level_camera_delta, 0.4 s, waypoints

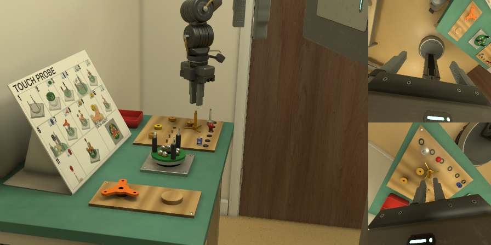R 53 495 1561, 0 100 0, 68 0 -74, 19. L 114 140 875, 0 100 0, -18 0 98, 110. Camera 592, 1 34 94, 100 -3 0

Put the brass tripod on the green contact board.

R499553499500500500500 L500500501500500500500
